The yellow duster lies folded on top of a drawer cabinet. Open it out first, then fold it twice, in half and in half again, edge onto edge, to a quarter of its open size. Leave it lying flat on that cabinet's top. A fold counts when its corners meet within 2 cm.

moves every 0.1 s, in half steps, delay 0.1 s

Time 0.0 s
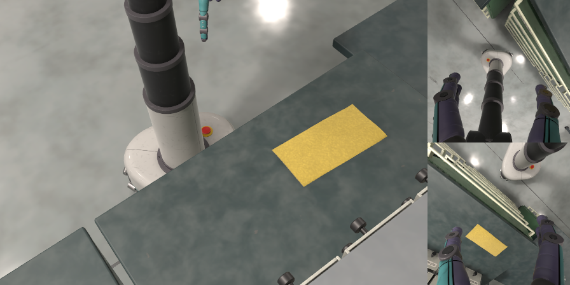C556 R487646413500600500518500598083t500450596i508549597m492549597e464556432 L514640469500600500482500402083t500550596i508451597m492451597e512583522

hold
R500506500 L500504500
R500520500e500518498 L500518500e500518500
R500534500e498536502 L500536500e500536500
R500544500e500544500 L500546500e500544500
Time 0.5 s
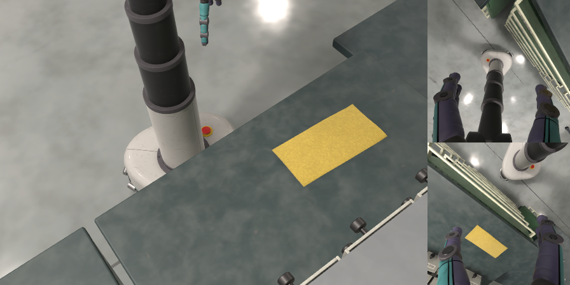C556 R487650413500600500518500598083t500450596i508549597m492549597e464560432 L514645469500600500482500402083t500550596i508451597m492451597e512587522

R500546500e502544498 L500546500e502544500
R500540500e500542502 L498540500e500542500
R498528500e493534507 L498526500e498534502
L500510502
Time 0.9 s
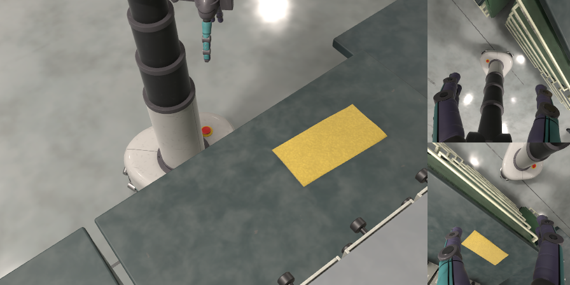C556 R487659412500600500518500598083t500450596i508549597m492549597e464569432 L514653469500600500482500402083t500550596i508451597m492451597e512596522

R500500502
L500500500
hold
hold
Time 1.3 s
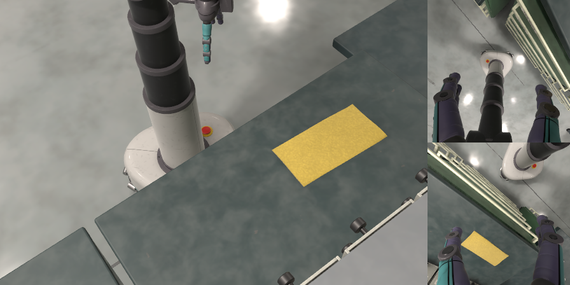C556 R487659413500600500518500598083t500450596i508549597m492549597e464570433 L514653469500600500482500402083t500550596i508451597m492451597e512596522

R531520476500484500500t500502500i500498500m500498500
R563538452500470500500t500505500i500495500m500495500
R576544444500466500500t500509500i500491500m500491500
R576544446500464500500t500510500i500490500m500490500
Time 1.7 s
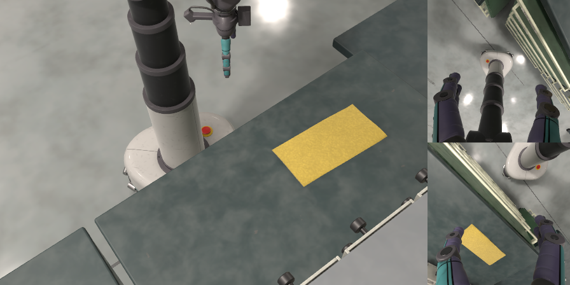C556 R498666404500600500500500600078t500455596i508544597m492544597e474576423 L514653469500600500482500402083t500550596i508451597m492451597e512596522

R572542447500464500500t500510500i500490500m500490500
R574542445500464500500t500507501i500495501m500495501
R574544443500464498500t500496500i500501500m500501500
R574544445500464498500t500497499i500499499m500499499
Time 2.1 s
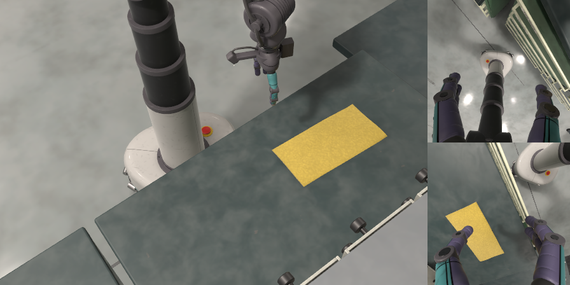C556 R515676392499600501472499596062t500463597i508536598m492536598e484590411 L514653469500600500482500402083t500550596i508451597m492451597e512596522

R569544449500464500500t500500499i500498499m500498499e538582469
R565546452500468500500t500504499e533588476
R552550461500478498500t500509500i500495500m500495500e525588479
R535550468500490498500t500522498i500484499m500484499
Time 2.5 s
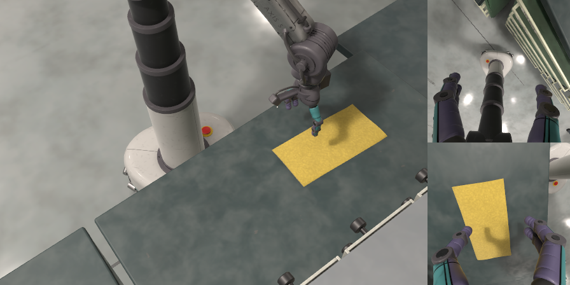C556 R528686382499600501451498587058t500464596i508534597m492534597e491610405 L514654469500600500482500402083t500550596i508451597m492451597e512596522

R519530482t500501500i500499500m500499500
Ri500503500m500503500
R500500500i500508500m500508500
hold
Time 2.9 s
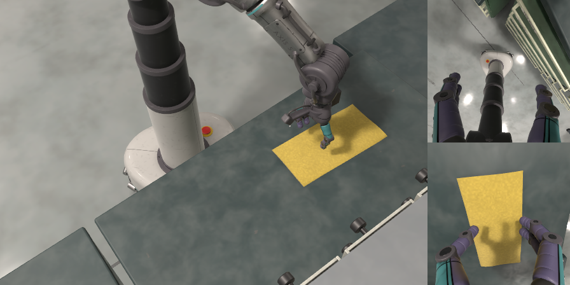C556 R531691379499600501450499587053t500467596i508532597m492532597e492616404 L514653469500600500482500402083t500550596i508451597m492451597e512596522

R500504500
R500524500498500500500
R498544502
R498546502498500498500
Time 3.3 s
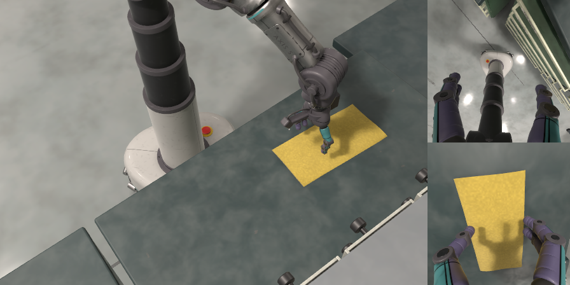C556 R530696380499600500450499587056t500466596i508533597m492533597e493620404 L514653469500600500482500402083t500550596i508451597m492451597e512596522

R498536500
R498518500
hold
hold
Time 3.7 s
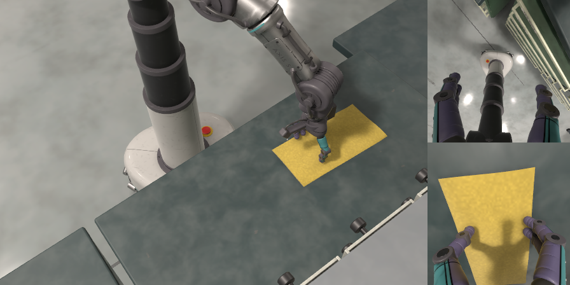C556 R530701380500600500450500587057t500466596i508533597m492533597e493624404 L514653469500600500482500402083t500550596i508451597m492451597e512596522

hold
R500502500
R500504502
R500506502
R502506500
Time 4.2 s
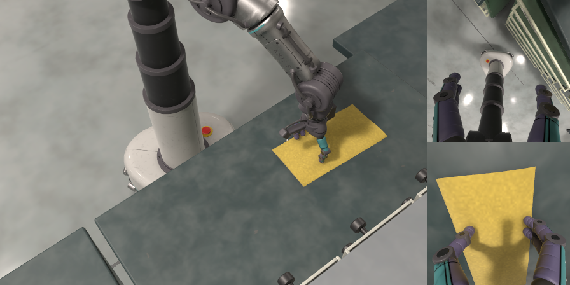C556 R530702380500600500450500587057t500466596i508533597m492533597e493625404 L514653469500600500482500402083t500550596i508451597m492451597e512596522

R502506500
R500508500
R500500500
hold
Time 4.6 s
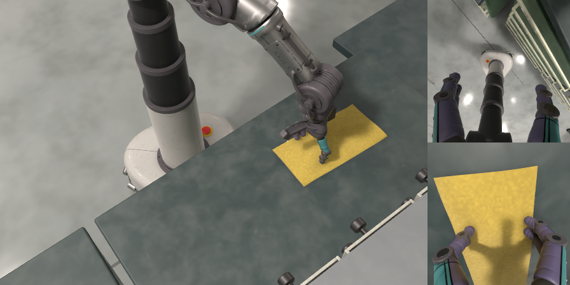C556 R531702380500600500450500587057t500465596i508534596m492534596e493626404 L514653469500600500482500402083t500550596i508451597m492451597e512596522

Ri500500501m500500501
R498500500
hold
hold
Ri500499500
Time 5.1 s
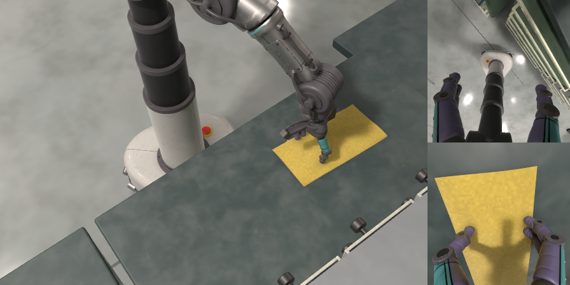C556 R531702380500600500450500587057t500465596i508534597m492534597e493625404 L514653469500600500482500402083t500550596i508451597m492451597e512596522

Rm500499500
hold
R498504500
hold
R490502499500498500500
R474502495
R463504491500498500500
R459504490
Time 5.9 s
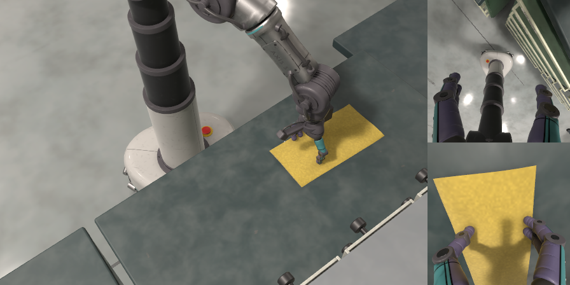C556 R527702379500600500449500586057t500465596i508534597m492534597e492622402 L514653469500600500482500402083t500550596i508451597m492451597e512596522

R457502490498496500500
R457502488
R457504490500498500500
R457502490500498500500
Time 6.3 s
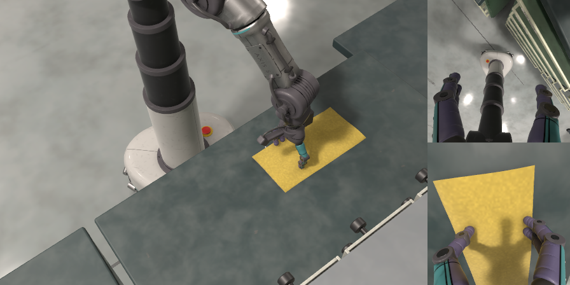C556 R518702377500600500448500585057t500465596i508533597m492534597e488617398 L514653469500600500482500402083t500550596i508451597m492451597e512596522

R457502490500496500500
R459502490
R457502490498498500500i500501500
R457502490498498500500
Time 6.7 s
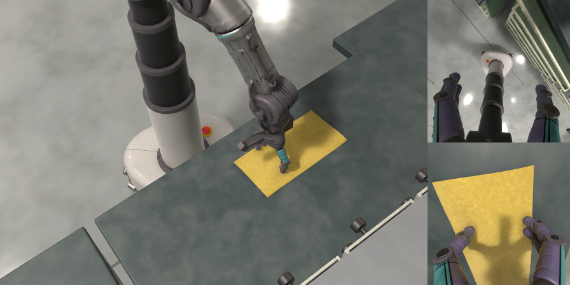C556 R509702375500600501446499584057t500465596i508533597m492534597e484613395 L514653469500600500482500402083t500550596i508451597m492451597e512596522

R459502490500496500500
R459502488
R465502491
R480502495498498500500
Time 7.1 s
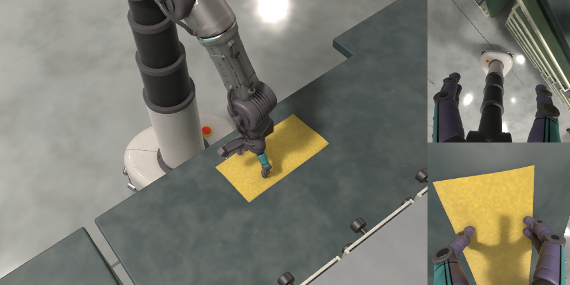C556 R500702373500600501444499583057t500465596i508534597m492534597e479611391 L514653469500600500482500402083t500550596i508451597m492451597e512596522

R494502499
hold
hold
R488478498
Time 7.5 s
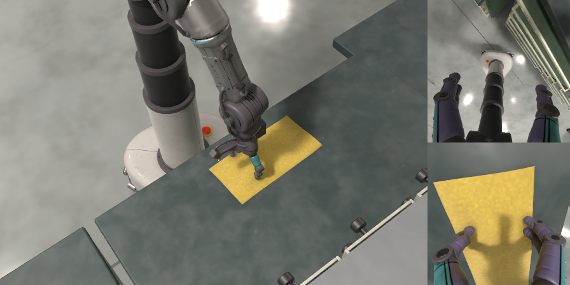C556 R499702372500600500444500583057t500465596i508534597m492534597e479611391 L514653469500600500482500402083t500550596i508451597m492451597e512596522

R474454499500500500500e467456493
R456448498e449450487
R446456497502502502500e445456487
R464474499m500501500e465474493
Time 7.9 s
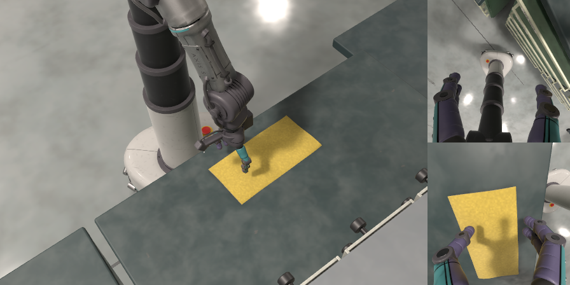C556 R490692372499600501444499583057t500465596i508534597m492533597e469601389 L514653469500600500482500402083t500550596i508451597m492451597e512596522

hold
hold
hold
R500520498500494500500
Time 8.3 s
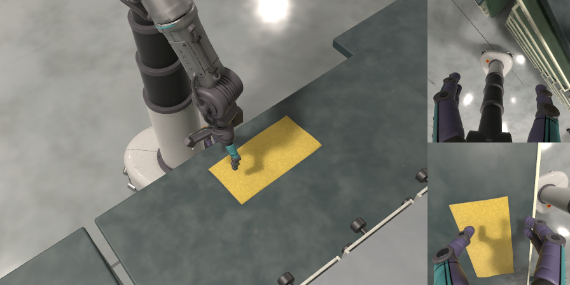C556 R489691372499600501444499583057t500465596i508534597m492534597e468600389 L514653469500600500482500402083t500550596i508451597m492451597e512596522

R500540498500492500500e502536484
R500542498500494500500e498538482
R500530498e498528488
R500516500e499516494
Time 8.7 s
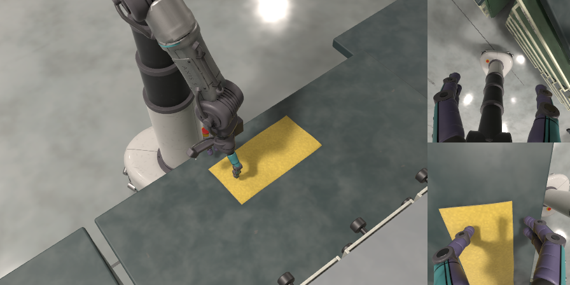C556 R489699371499600501441498581057t500465596i508534597m492534597e468607386 L514653469500600500482500402083t500550596i508451597m492451597e512596522

hold
hold
hold
R500502500
R500506500
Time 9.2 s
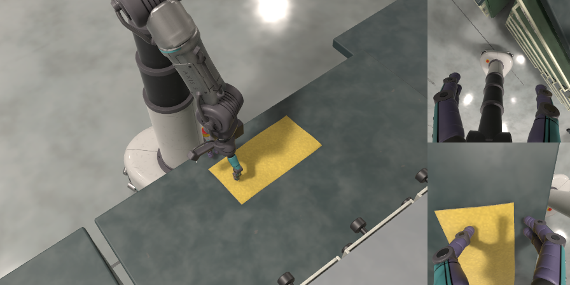C556 R489700371499600501441499581057t500465596i508534597m492534597e468608386 L514653469500600500482500402083t500550596i508451597m492451597e512596522

R500508500
R500508500
R500508502
R500508502
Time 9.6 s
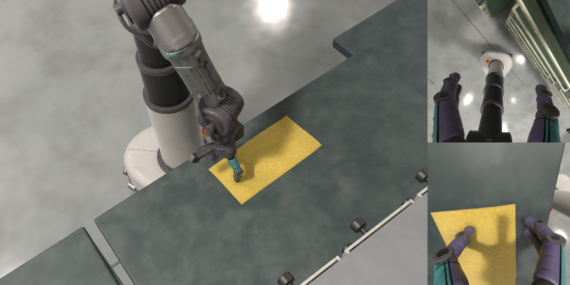C556 R489702371499600501441499581058t500465596i508534597m492534597e469610385 L514653469500600500482500402083t500550596i508451597m492451597e512596522

R500508500
R500498500
hold
Rt500501501
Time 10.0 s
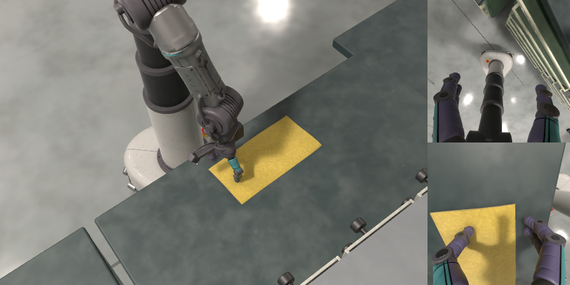C556 R489702371499600501441499581057t500465596i508534597m492534597e469609385 L514654469500600500482500402083t500550596i508451597m492451597e512596522

hold
hold
Rt500501500
hold
hold
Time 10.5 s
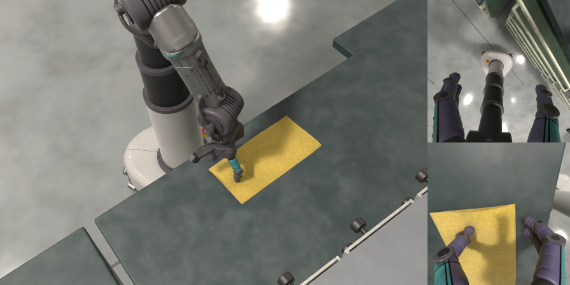C556 R489702371499600501441499581057t500465596i508534597m492534597e469609385 L514653469500600500482500402083t500550596i508451597m492451597e512596522

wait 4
Rt500513500
Rt500525500
Rt500524501
R498502500t500520499
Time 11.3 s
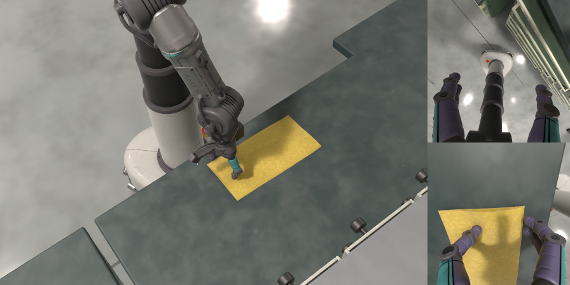C556 R489702371499600501441499581040t500483597i508534597m492534597e469609385 L514653469500600500482500402083t500550596i508451597m492451597e512596522

Rt500511499
hold
hold
Rm500499500
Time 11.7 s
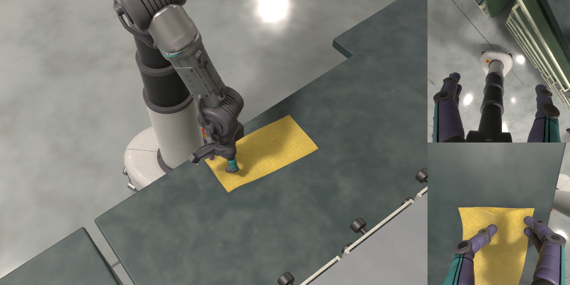C556 R489702371499600501441499581030t500493596i508534597m492535597e469609385 L514653469500600500482500402083t500550596i508451597m492451597e512596522

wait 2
R500500500t500503500i500496500m500497500
R500498500502500500500t500505500i500495500m500495500
Ri500495500
R498498500502500502500t500505500i500495500m500495500
R500496500502500502500t500505500i500495500m500495500
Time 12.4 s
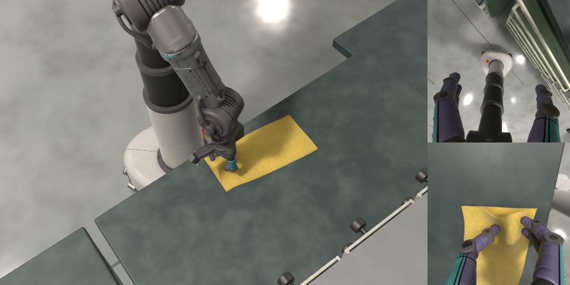C556 R489701371498600502441497581022t500497596i508529597m492531597e468610385 L514653469500600500482500402083t500550596i508451597m492451597e512596522

R500496500502500500500t500505500i500495500m500495500
R500498500502500500500i500495500m500495500
R500498500502500502500i500495500m500495500
Ri500495500m500495500
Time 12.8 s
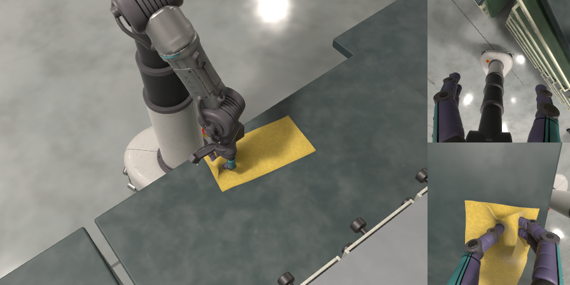C556 R489701371497600504441495581012t500502596i508524597m492526597e467610385 L514653469500600500482500402083t500550596i508451597m492451597e512596522

Ri500495500m500495500
Ri500495500m500495500
Ri500495500m500495500
Ri500495500m500495500
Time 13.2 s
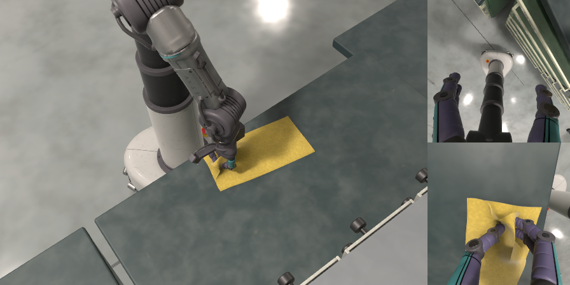C556 R489701371497600504441495580007t500502596i508519597m492521597e468610385 L514653469500600500482500402083t500550596i508451597m492451597e512596522

Ri500495500m500495500
Ri500495500m500495500
Ri500494500m500495500
Ri500494500m500495500
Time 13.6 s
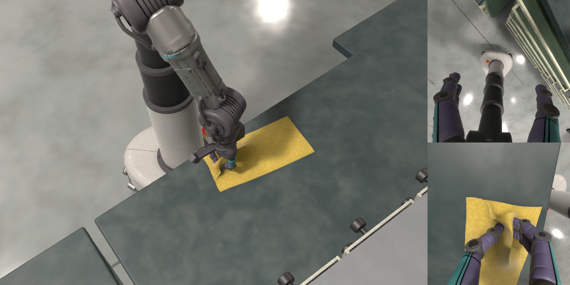C556 R489701371497600504441495580004t500501597i508516597m492516597e468610385 L514653469500600500482500402083t500550596i508451597m492451597e512596522

Ri500493499m500494500
Ri500493499m500494500
Ri500492499m500494500
Rm500493499
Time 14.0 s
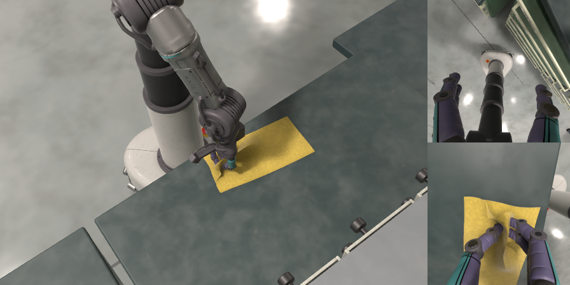C556 R489701371497600504441495580002t500499597i508513598m492512598e468610385 L514653469500600500482500402083t500550596i508451597m492451597e512596522

R503488496500500498500i500492499m500493499
R505476491496500497500i500492499m500492499
R508468489495500495500i500491499m500492499
R508466489495500495500i500491499m500491499
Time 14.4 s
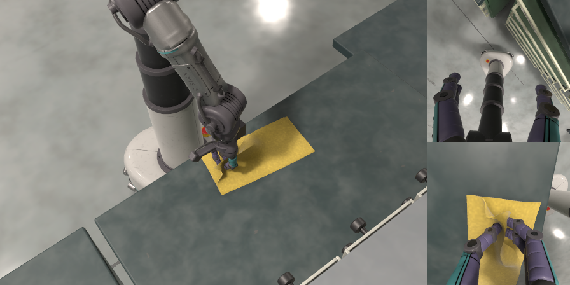C556 R490696370499600502441498581001t500497598i508510599m492509598e466606385 L514653469500600500482500402083t500550596i508451597m492451597e512596522

R505476491i500490498m500491498
Ri500489498m500490498
R500498500
Rt500511495i500490496m500491496
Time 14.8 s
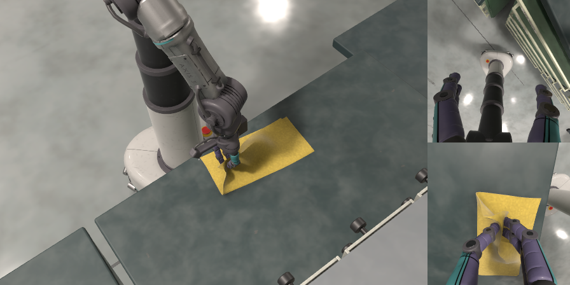C556 R491693368500600500441500581000t500495599i508507600m492506599e465604386 L514653469500600500482500402083t500550596i508451597m492451597e512596522

Rt500516492i500487494m500488494
R513492482504500503500t500519489i500485492m500486492
R532482458509500507500
R540484445513500510500m500485493
R542494441513500510500
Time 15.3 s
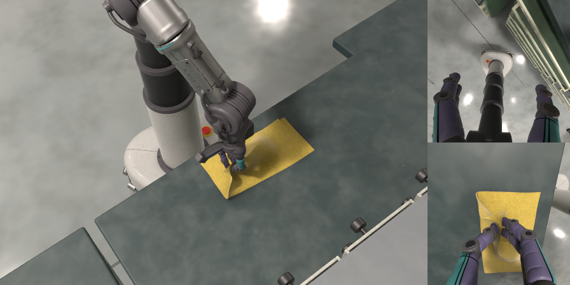C556 R496691362496600505441494580000t500496598i508506599m492506599e466611384 L514653469500600500482500402083t500550596i508451597m492451597e512596522

R540502445502500500500
R537508448487500490500
R535512450476502483500
R535516452472500480500
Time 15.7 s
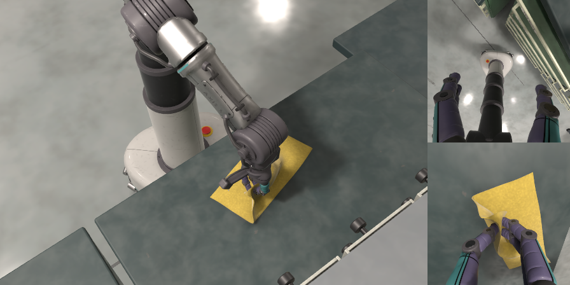C556 R504692350498600503441497581000t500496598i508506599m492506599e472622385 L514653469500600500482500402083t500550596i508451597m492451597e512596522

R534518454471500478500
R532518456469500478500
R522510469478500485500
R510502487491500493500
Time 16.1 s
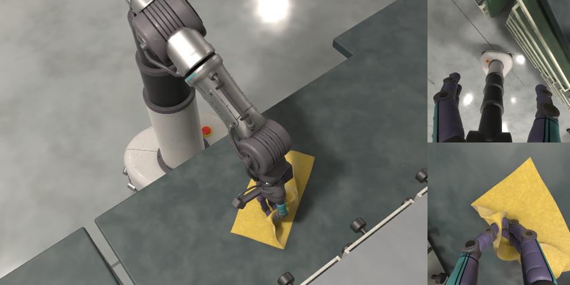C556 R512696340514597481442523578000t500496598i508506599m492506599e474628386 L514653469500600500482500402083t500550596i508451597m492451597e512596522

hold
hold
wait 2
Rt500514492i500489494m500489494
R498498502t500500497i500501498m500500498
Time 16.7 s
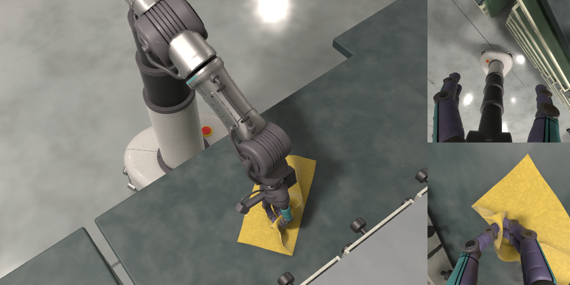C556 R512696339516597479443526578000t500496598i508506599m492506599e474628386 L514653469500600500482500402083t500550596i508451597m492451597e512596522

Rt500486498i500513498m500512498
R498496502t500482498i500515498m500516498
R497490504t500482498i500515499m500516499
R496484503502500502500t500490499i500509500m500509500
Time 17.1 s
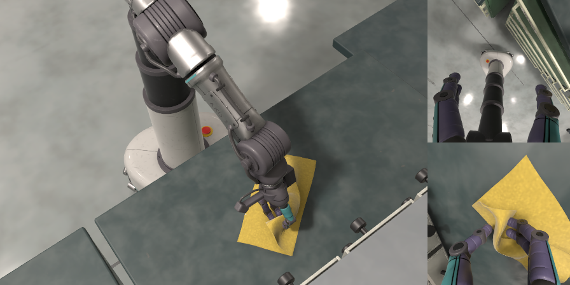C556 R512695340516597479443526578027t500481596i508519597m492519597e473626385 L514653469500600500482500402083t500550596i508451597m492451597e512596522

R495474505507500505500i500504500
R495466507513504508500i500501500
R495468509515520508500
R494476513515540506500
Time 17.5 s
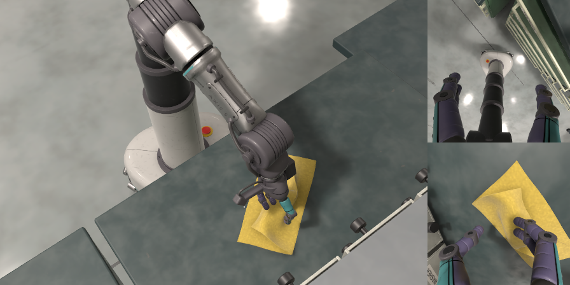C556 R511689341510599486447517583034t500477596i508522597m492522597e474623385 L514653469500600500482500402083t500550596i508451597m492451597e512596522

R491484519516558504500
R489492521516570504500
R489496521516574504500
R491500521514576504500
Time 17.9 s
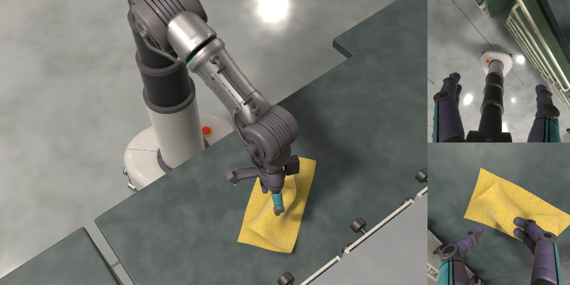C556 R509687346502600496494505600034t500477596i508522597m492522597e475621386 L514653469500600500482500402083t500550596i508451597m492451597e512596522

R493502519510576501500
R494502515506576501500
R494502511502576500500
R495504509500578500500
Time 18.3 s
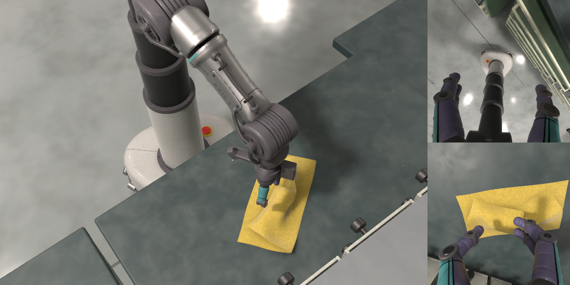C556 R507687349500600500550500586034t500477596i508522597m492522597e475619387 L514653469500600500482500402083t500550596i508451597m492451597e512596522

R497504510500578500500
R497504508500576500500
R497504508500576500500
R497506506500578500500
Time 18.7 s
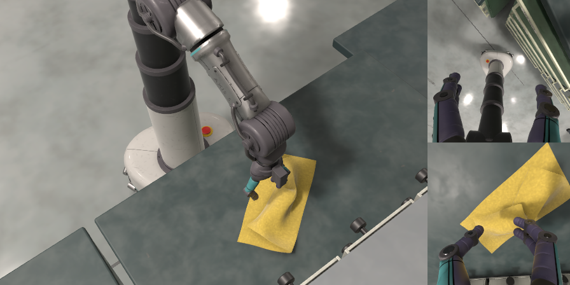C556 R507688351500600500590500543034t500477596i508522597m492522597e477616388 L514653469500600500482500402083t500550596i508451597m492451597e512596522

R499506506500578500500
R499508506500578500500
R499508504500578500500
R499506504500572500500
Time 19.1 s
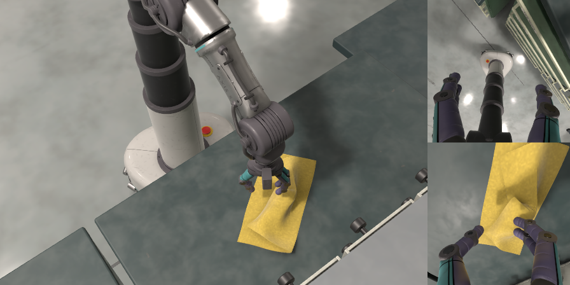C556 R507690352500600500599500485034t500477596i508522597m492522597e479617390 L514653469500600500482500402083t500550596i508451597m492451597e512596522

R500504502500544500500
hold
hold
hold
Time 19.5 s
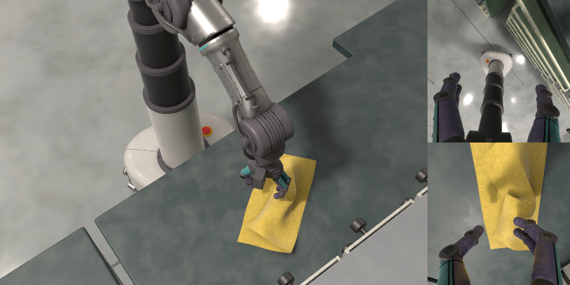C556 R507691352500600500594500466034t500477596i508522597m492522597e480617391 L514653469500600500482500402083t500550596i508451597m492451597e512596522

R497500506500528500500
R497502510500558500500
R499504510500568500500
R499506510500568500500
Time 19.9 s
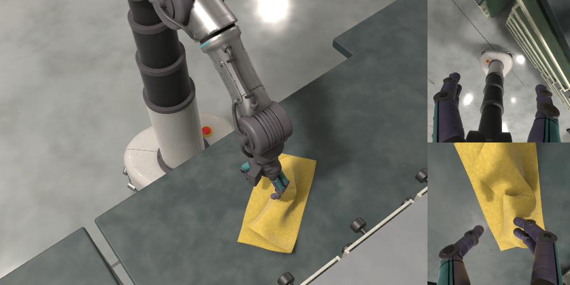C556 R506691354500600500577500436034t500477596i508522597m492522597e482616392 L514653469500600500482500402083t500550596i508451597m492451597e512596522

R499506510500568500500
R499504510500566500500
R499504510500566500500
R499504510500568500500
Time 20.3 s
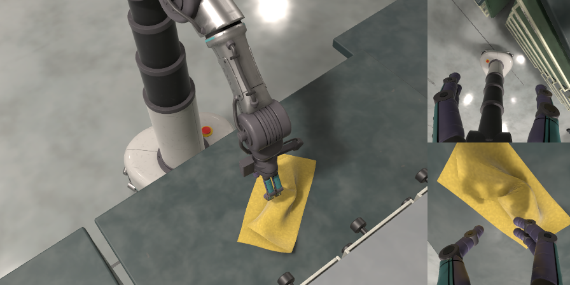C556 R506693356500600500535500406034t500477596i508522597m492522597e484616394 L514653469500600500482500402083t500550596i508451597m492451597e512596522

R497504510500568500500e516500516
R497504510500568500500
R499504510500568500500
R499504510500562500500
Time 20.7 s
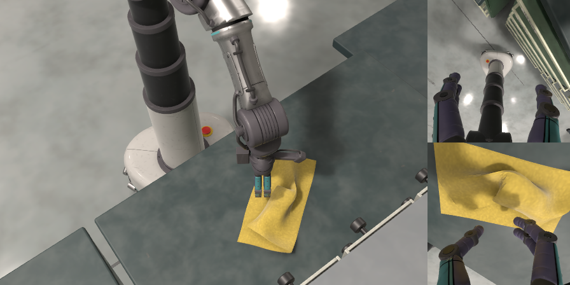C556 R506694358500600500483500402034t500477596i508522597m492522597e487616398 L514653469500600500482500402083t500550596i508451597m492451597e512596522

R499502506500538500500
hold
hold
R498514498
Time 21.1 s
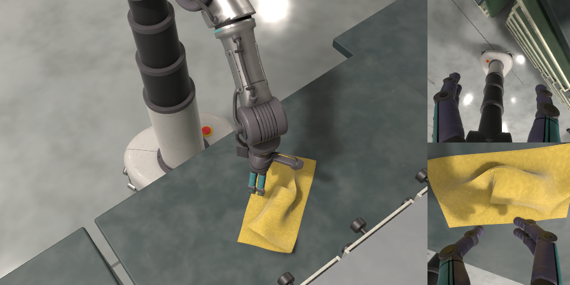C556 R506694359500600500466500406034t500477596i508522597m492522597e488616398 L514653469500600500482500402083t500550596i508451597m492451597e512596522

R498530498
R498530498
R498524498
R500518500
